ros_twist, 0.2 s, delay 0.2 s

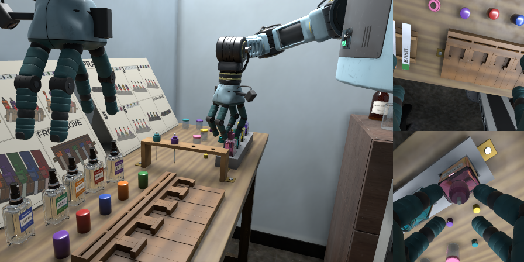R 357 -168 87, 0 0 -100, 71 70 0, 28, tips 19 -22 131, 19 22 131, -19 22 131, -19 -22 131. L 538 284 220, 0 0 -100, 0 -100 0, 112, tips 19 66 131, 19 -66 131, -19 -66 131, -19 66 131. Base. Camera 349 613 301, 11 -96 -27, -99 -13 4

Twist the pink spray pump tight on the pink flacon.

right_twist: {linear: {x: -0.002, y: 0.000, z: 0.003}, angular: {x: 0.00, y: 0.00, z: 0.00}}
right_gripper: {position: 0.017}
right_thumb: {thumb_x: 0.000, thumb_y: 0.013, thumb_z: 0.000}
right_index: {index_x: 0.000, index_y: -0.013, index_z: 0.000}
right_middle: {middle_x: 0.000, middle_y: -0.013, middle_z: 0.000}
right_ring: {ring_x: 0.000, ring_y: 0.013, ring_z: 0.000}
left_twist: {linear: {x: 0.000, y: 0.000, z: 0.000}, angular: {x: 0.00, y: 0.00, z: 0.00}}
left_gripper: {position: 0.112}
left_thumb: {thumb_x: 0.000, thumb_y: 0.000, thumb_z: 0.000}
left_index: {index_x: 0.000, index_y: 0.000, index_z: 0.000}
left_middle: {middle_x: 0.000, middle_y: 0.000, middle_z: 0.000}
left_ring: {ring_x: 0.000, ring_y: 0.000, ring_z: 0.000}
cmd_vel: {linear: {x: 0.000, y: 0.000}, angular: {z: 0.00}}
